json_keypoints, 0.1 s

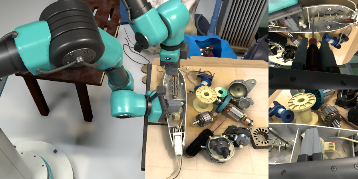R 734 34 59, 96 14 -24, 15 -99 2, 0. L 714 94 188, 15 -1 -99, 32 95 4, 23. Camera 579 -504 807, 1 64 -77, 100 -2 0
{"right": {"points": [618.6, 18.0, 88.3, 732.3, 44.4, 58.9, 735.2, 24.6, 59.2]}, "left": {"points": [695.8, 95.7, 306.2, 720.9, 114.5, 188.4, 707.2, 73.7, 186.8]}}

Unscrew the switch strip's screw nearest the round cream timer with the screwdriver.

{"right": {"points": [617.6, 17.3, 81.1, 731.0, 43.5, 50.0, 733.9, 23.8, 50.5]}, "left": {"points": [695.5, 97.0, 304.1, 712.3, 109.7, 185.0, 716.1, 79.2, 186.2]}}
